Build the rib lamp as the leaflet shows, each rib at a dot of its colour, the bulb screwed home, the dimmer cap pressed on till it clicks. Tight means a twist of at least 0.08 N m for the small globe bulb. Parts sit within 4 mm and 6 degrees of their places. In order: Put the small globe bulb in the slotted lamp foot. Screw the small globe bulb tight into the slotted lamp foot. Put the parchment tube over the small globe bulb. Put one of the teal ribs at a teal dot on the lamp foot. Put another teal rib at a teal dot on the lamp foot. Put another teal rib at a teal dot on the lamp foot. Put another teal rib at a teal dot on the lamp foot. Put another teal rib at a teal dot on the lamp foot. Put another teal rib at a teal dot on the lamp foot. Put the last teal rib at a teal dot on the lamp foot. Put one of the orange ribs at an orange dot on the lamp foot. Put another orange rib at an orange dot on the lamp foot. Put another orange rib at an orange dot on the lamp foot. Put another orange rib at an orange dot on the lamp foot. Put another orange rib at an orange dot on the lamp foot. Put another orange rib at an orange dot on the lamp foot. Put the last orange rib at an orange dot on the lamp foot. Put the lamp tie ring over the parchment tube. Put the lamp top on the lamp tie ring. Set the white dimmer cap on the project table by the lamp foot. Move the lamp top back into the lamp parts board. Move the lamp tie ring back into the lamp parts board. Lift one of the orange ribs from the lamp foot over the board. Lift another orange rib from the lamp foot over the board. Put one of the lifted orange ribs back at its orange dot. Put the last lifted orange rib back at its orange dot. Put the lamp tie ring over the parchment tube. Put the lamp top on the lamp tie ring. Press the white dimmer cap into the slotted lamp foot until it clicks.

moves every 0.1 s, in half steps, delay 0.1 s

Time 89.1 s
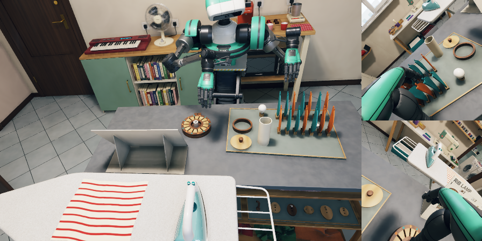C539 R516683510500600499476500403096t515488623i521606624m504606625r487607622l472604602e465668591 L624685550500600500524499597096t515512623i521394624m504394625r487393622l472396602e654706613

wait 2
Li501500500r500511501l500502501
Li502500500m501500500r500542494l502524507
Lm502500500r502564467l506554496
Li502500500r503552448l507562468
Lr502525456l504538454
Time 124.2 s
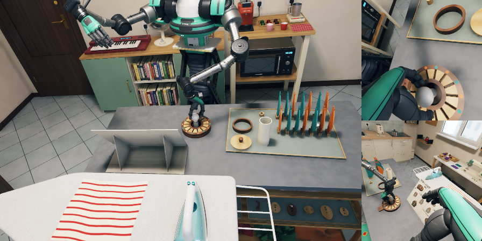C539 R396605551538591518546499411096t515488623i521606624m504606625r487607622l472604602e396612621 L493723526472593475431463437057t515489625i523418625m507417625r490459564l478460558e560644554

L493500502499392501500r500500502l501500501
L490498502501386501500
L490498499501384501500
L491500497500384500500l500501501e513510510
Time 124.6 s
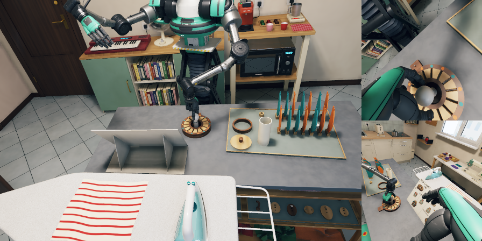C539 R396605551538591518546499411096t515488623i521606624m504606625r487607622l472604602e396612621 L493723525501593463503463407057t515489625i523418625m507417625r490459566l479460559e560649557

L494500497499386501500r500501500e520508508
L494498494499386501500
L494498494499386501500
L497500494500386500500
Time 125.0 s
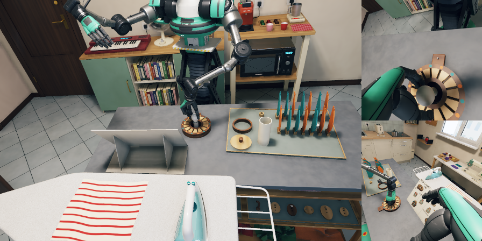C539 R396605551538591518546499411096t515488623i521606624m504606625r487607622l472604602e396612621 L492723525528593475569462439057t515489625i523418625m507417625r490460566l478461560e563651559

L498500493500386500500
L498500493500384503500
L501498493499384501500
L503498494499386501500
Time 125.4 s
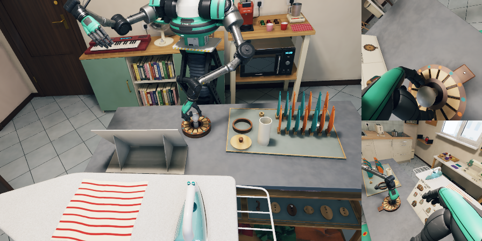C539 R396605551538591518546499411096t515488623i521606624m504606625r487607622l472604602e396612621 L493723524538593504592462509057t515489625i523418625m507417625r490460566l478461560e568653562

L503498494500386500500
L506500494500386500500
L507500496500384500500e506516517
L506500497500384500500e500518517
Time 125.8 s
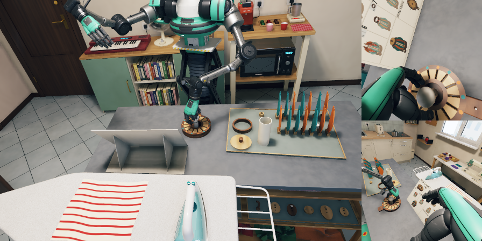C539 R396605551538591518546499411096t515488623i521606624m504606625r487607622l472604602e396612621 L494723524523593530557462573057t515489625i523418625m507417625r490460566l478461560e571657566

L507500498500386500500
L507500501500386500500
L509498503500384500500
L504498504500384500500
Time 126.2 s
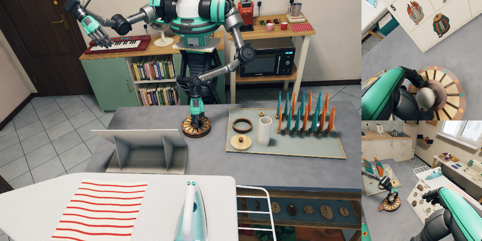C539 R396605551538591518546499411096t515488623i521606624m504606625r487607622l472604602e396612621 L494723524494593537485462591057t515489625i523418625m507417625r490460566l478461560e568662571

L504500504500386500500e462526522
L504500507503386500500
L503500508503386500500
L502500510501384499500
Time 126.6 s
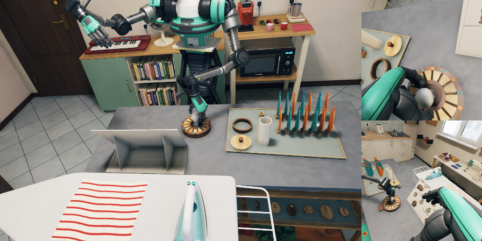C539 R396605551538591518546499411096t515488623i521606624m504606625r487607622l472604602e396612621 L494722524468592521424462552057t515489625i523418625m507417625r490460566l478461560e560668576

L500500508500396500500e453520524
L499500507500418500500
L499500504500448500500t500495500i500505500m500505500
hold
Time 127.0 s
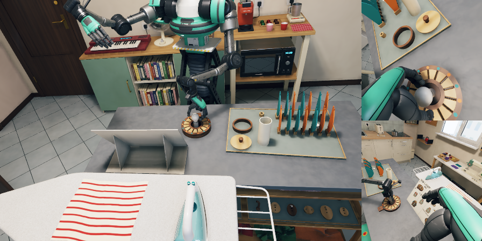C539 R396605551538591518546499411096t515488623i521606624m504606625r487607622l472604602e396612621 L494723525462593500407462500056t515489625i523418626m507418625r490460566l478461560e552671580

L501500501501494499500i500505500m500505500
Lt500496500i500505500m500505500
Lt500496500i500505500m500505500
Lt500496500i500505500m500505500
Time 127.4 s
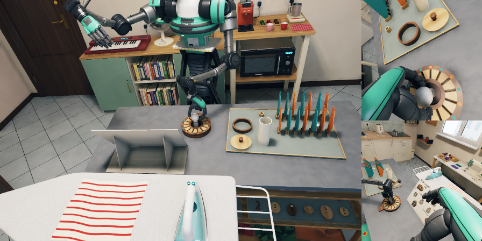C539 R396605551538591518546499411096t515488623i521606624m504606625r487607622l472604602e396612621 L494723525463593499407463497044t515483625i523425626m507424625r490460566l478461560e551671580

Lt500496500i500501500m500499500
Lt500496500
Lt500496500i500499500
Lt500495500
L499500499500512500500t500495500
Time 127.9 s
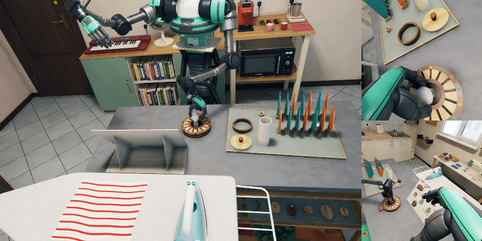C539 R396605551538591518546499411096t515488623i521606624m504606625r487607622l472604602e396612621 L494723525463593499407463497040t515479625i524425626m507423625r490460566l478461560e551671580

L500500497500534500500t500496499i500504499m499503499
L501500496500564500500t500490497i499508498m499507498r500499498l501499498
L501502493500592500500t501484496i499512498m500510498r500500497
L498500493500608500500t501482495m500509498l501499497e553474470
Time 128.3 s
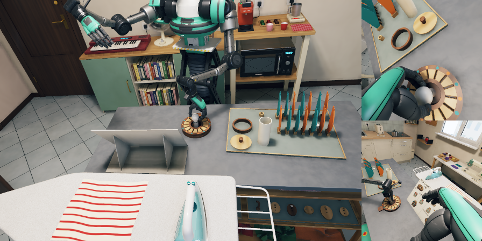C539 R396605551538591518546499411096t515488623i521606624m504606625r487607622l472604602e396612621 L494723525464593511411463526037t515477624i524426625m506424625r490460565l479461559e557669578

L498500493500614500500r500500497
L497500494500614500500t501481495r500500497l500500498
L497500494500614500500i499508498r500500497l500500498
L496502496499616499500m500506498r500500497l500500498
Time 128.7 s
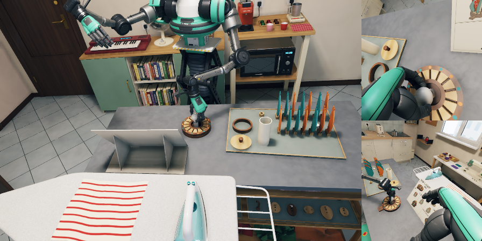C539 R396605551538591518546499411096t515488623i521606624m504606625r487607622l472604602e396612621 L494723525480593532449462577036t515477624i524427625m506426625r490460562l479460556e564665573

L496502496499616501500
L496502496499614501500m500506499r500499497l500499498e525468474
L496502496500614500500
L496502499500614500500
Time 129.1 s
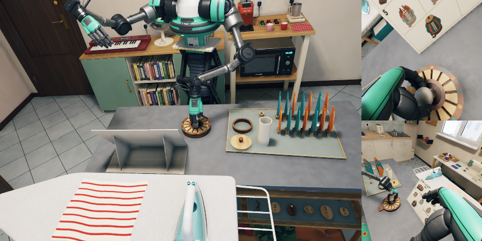C539 R396605551538591518546499411096t515488623i521606624m504606625r487607622l472604602e396612621 L493723525513593536531462587036t516478624i524427625m506426625r490459558l478459553e570658567

L496502499499614501500r500499498l500499498
L497502500499614501500
L497502500500614500500
L499502501500614500500t498480495m500504499r500498499
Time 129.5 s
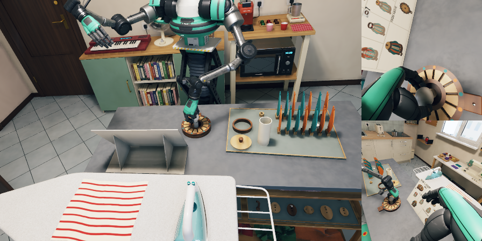C539 R396605551538591518546499411096t515488623i521606624m504606625r487607622l472604602e396612621 L493723525533592518581462545036t517478624i524427625m506427625r490459557l478458551e570655564

L499502501500616500500
L499502501500616500500
L501502501500614500500t496481495i499508499
L501502501501614501500
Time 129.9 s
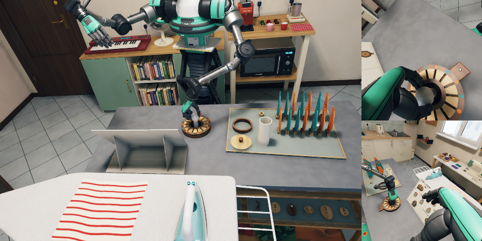C539 R396605551538591518546499411096t515488623i521606624m504606625r487607622l472604602e396612621 L493723525535592484585462463036t518478624i524427625m506426625r490457556l478458551e565651560

L501502501500616500500
L503504500500616500500
L504504501501616499500
L504504501501614499500m500506498
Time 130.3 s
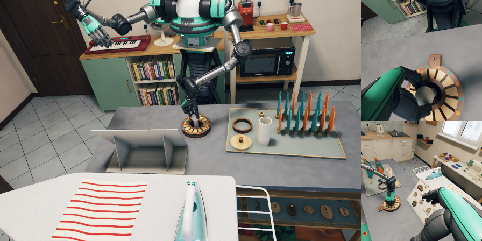C539 R396605551538591518546499411096t515488623i521606624m504606625r487607622l472604602e396612621 L493723525512593464532462413036t516477624i524426625m506425625r490457556l478458551e561649557

L504504498500614497500
L504504498500616497500e488482486
L506502497500616497500
L506502497501604499500t494482495i499510498m501506499
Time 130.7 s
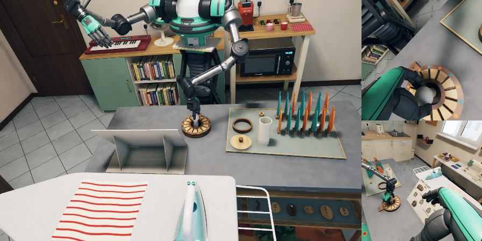C539 R396605551538591518546499411096t515488623i521606624m504606625r487607622l472604602e396612621 L494723525483592466458462417035t519476624i524426625m506425624r490457556l478458551e560645555

L501502501501584499500
L497504506501556499500t490484496i499507499m501508499
L495504509
Lt488485495i499504499m501508498
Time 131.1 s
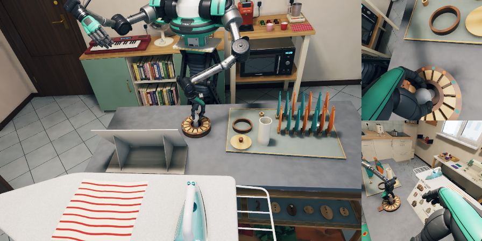C539 R396605550538591518546499411096t515488623i521606624m504606625r487607622l472604602e396612621 L495723524469593479423462448031t521474624i524431625m506425625r490457556l478458551e560644554

hold
hold
Lt494492498i500502500m500504499
Lt501500500i500500501m499500500
Lt500501500i500499500m499499500
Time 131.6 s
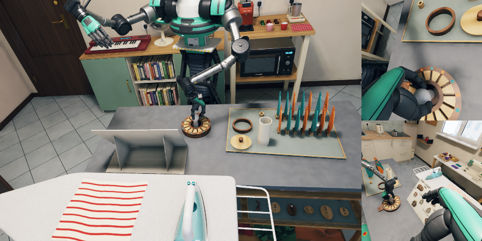C539 R396605550538591518546499411096t515488623i521606624m504606625r487607622l472604602e396612621 L495723524469593479423462448032t521474623i523431625m507425625r490457556l478458551e560644554

L493502510500502500500t499501500i500498500m500498500
Lt498501500i500498499m500497500
Lt498501500i500498500m500497500
Lt495510500i499491500m500492500r500502504l501502502
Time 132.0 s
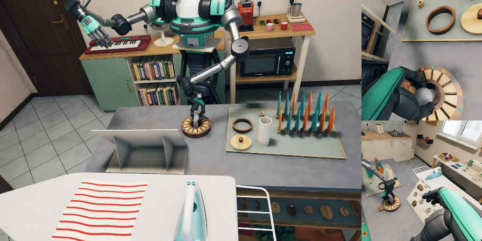C539 R396605551538591518545499411096t515488623i521606624m504606625r487607622l472604602e396612621 L494723525469593479422462449037t523478624i524427625m507423625r490457556l478458551e560644554

L499500504t493513500i499488500l500501503
Lt493513500i500490500m500496500r500502507l501502506
Lt496505500i500497500m499500500l500500504
Ll500500502
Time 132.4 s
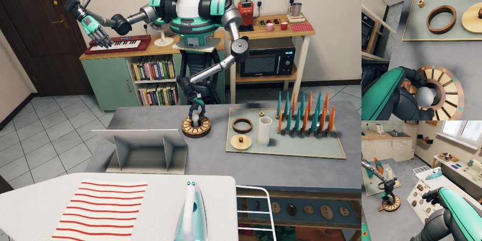C539 R396605551538591518546499411096t515488623i521606624m504606625r487607622l472604602e396612621 L494723526469593479422462449060t516491624i523416625m507416625r490459561l478460555e560644554

Lr500500502l500500502
L500484500r500500502
L500458500
L510440496500490500500r500500502l500500501
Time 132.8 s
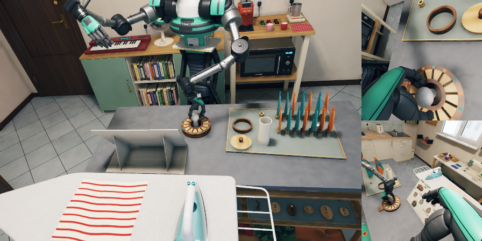C539 R396605551538591518546499411096t515488623i521606624m504606625r487607622l472604602e396612621 L494722526469593479422463449059t515490624i523417625m506417625r490459564l478460558e560644554

L525440488503474497500
L546452478506452494500
L564468467508434494500l501501501
L577482463508422494500t500502500i500497500m500497500
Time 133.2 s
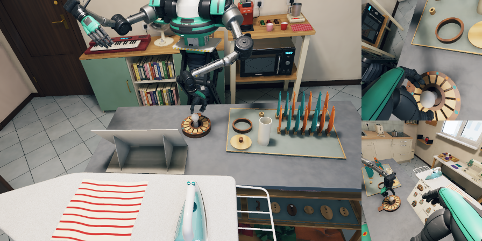C539 R396605551538591518546499411096t515488623i521606624m504606625r487607622l472604602e396612621 L499711523474594476432465436059t515490624i523417625m506417625r490459566l478460559e565640553

L580486460510416496500e543484505
L580486460510416496500
L580484457510418498500
L581486458511418500500t500503500i500498500m500497500
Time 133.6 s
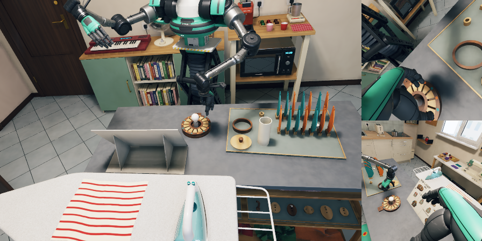C539 R396605551538591518546499411096t515488623i521606624m504606625r487607622l472604602e396612621 L515707515493596473478472407063t515492624i523414625m506414625r490459566l479461560e573637554

L581484458510418501500
L581484458510418501500
L582484457510418504500
L582486457509416505500t500503500i500497500m500498500
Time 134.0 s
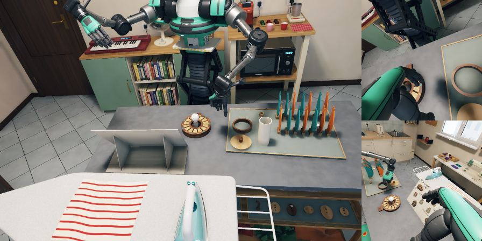C539 R396605551538591518546499411096t515488623i521606624m504606625r487607622l472604602e396612621 L535704506508598482541480411068t515495624i523412625m506411625r490459566l479461560e584634557

L584486455507416507500
L584484458506418508500
L584484458506418508500e544478523
L584486458504418510500t500504500i500496500m500496500e543476522
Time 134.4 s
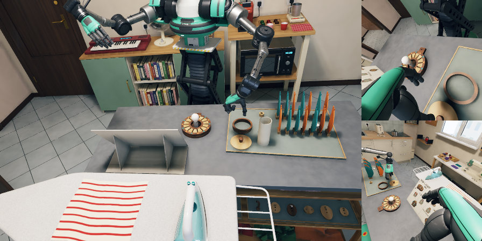C539 R396605551538591518546499411096t515488623i521606624m504606625r487607622l472604602e396612621 L552701498510599493585488449072t515497624i523410625m506410625r490459566l479461560e593631562

L585486457503418511500
L585484460500420511500
L583486463499422510500
L571488468497432509500
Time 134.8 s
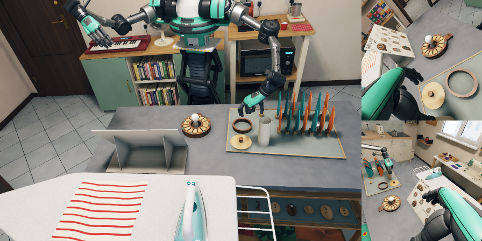C539 R396605551538591518546499411096t515488623i521606624m504606625r487607622l472604602e396612621 L567698491505600500600495497079t515500624i523406625m506406625r490459566l479461560e599628565

L553490476497446506500
L532494484497466503500
L515498493
hold
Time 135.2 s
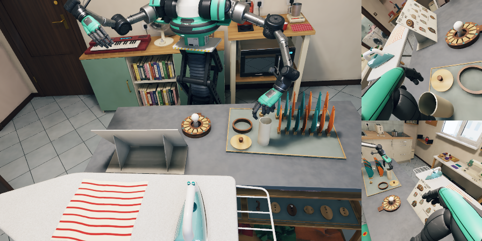C539 R396605551538591518546499411096t515488623i521606624m504606625r487607622l472604602e396612621 L579696485500600500593500536080t515501624i523406625m506406625r490459566l479461560e605624570

L499500501500500500500
hold
hold
L503520491
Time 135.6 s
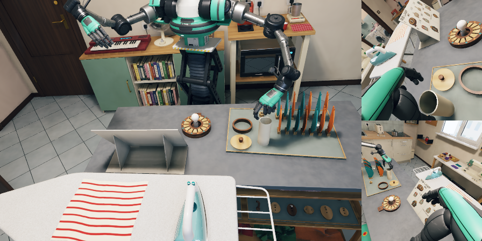C539 R396605551538591518546499411096t515488623i521606624m504606625r487607622l472604602e396612621 L579696485500600500593500538080t515501624i523406625m506406625r490459566l479461560e605624571

L505542483500500500500
L502558486
L501554493
L500534500
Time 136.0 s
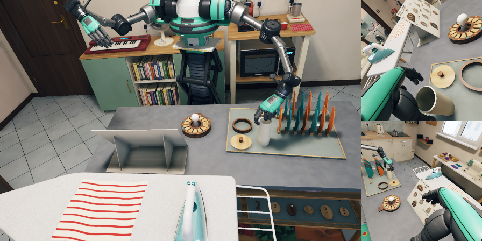C539 R396605551538591518546499411096t515488623i521606624m504606625r487607622l472604602e396612621 L580706483500600500592500538080t515501624i523406625m506406625r490459566l479461560e599631567

hold
L501498501
Lt500495500i500504500m500503500
Lt500493500i500506500m500505500
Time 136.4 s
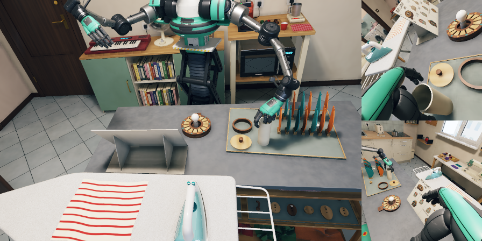C539 R396605551538591518546499411096t515488623i521606624m504606625r487607622l472604602e396612621 L580707483500600500593500538078t515500624i523407625m506406625r490459566l479461560e599632567

Li500506500m500505500
Lt500494500i500506500m500505500
L500500500t500494500i500506500m500505500
Lt500494500i500506500m500505500
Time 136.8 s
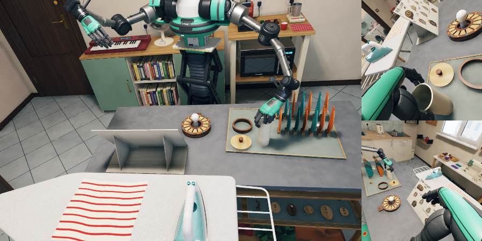C539 R396605551538591518546499411096t515488623i521606624m504606625r487607622l472604602e396612621 L580707483500600500592500538065t515493624i523414625m506412625r490459566l479461560e599632567

Lt500495500i500506500m500505500
Lt500495500i500505500m500505500
Lt500496500i500505500m500505500
Lt500501500i501500500m500505500
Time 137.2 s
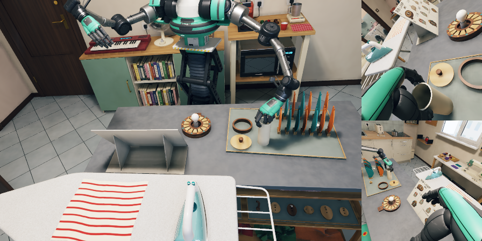C539 R396605551538591518546499411096t515488623i521606624m504606625r487607622l472604602e396612621 L580708483500600500592500538054t515489624i524420625m506420625r490459566l479461560e599632567

Lt501499500i500501500m501500500
Lt501493500i500502500m500501500r500500499l500500499
Lt501487499i499505500m500502499r500500497l500500497
Lt500487499i499506500m500504499l501500497
Lt500488499i499507500m500506499r500500497
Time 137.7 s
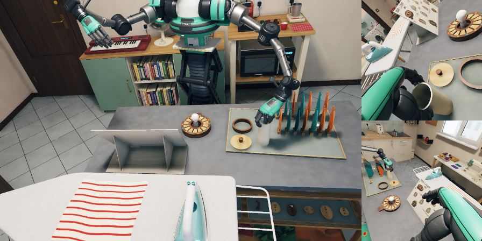C539 R396605551538591518546499411096t515488623i521606624m504606625r487607622l472604602e396612621 L580708483500600500592500538052t515487624i524420625m506419625r490460564l479461557e599632567

Lr500500497l501499497
Li500507499
Lr499500497
L499498499r499500497l500500498
hold
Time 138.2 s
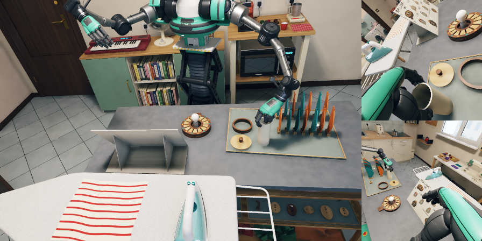C539 R396605551538591518546499411096t515488623i521606624m504606625r487607622l472604602e396612621 L580708483500600500592500538052t515487624i524421625m506420625r490460561l480460554e599632567

Lt501488499r500499497l500500498
hold
hold
L501476501r500499499l500499499
L496454504
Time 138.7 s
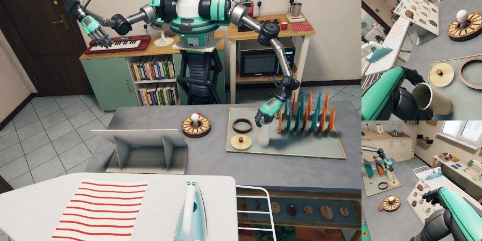C539 R396605551538591518546499411096t515488623i521606624m504606625r487607622l472604602e396612621 L580707483500600500592500538052t515487624i524421625m506420625r490459557l479460552e599632567

L472446515
L441454533r500499499l500499499
L418464546501500501500
L405472551
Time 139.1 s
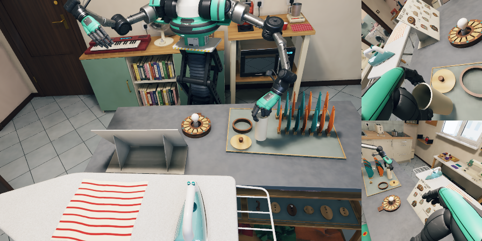C539 R396605551538591518546499411096t515488623i521606624m504606625r487607622l472604602e396612621 L572697486501600499593500538052t515487624i524421625m506420625r490458556l478459551e607623572

L400476553
L398476552
L398476552
L399476551
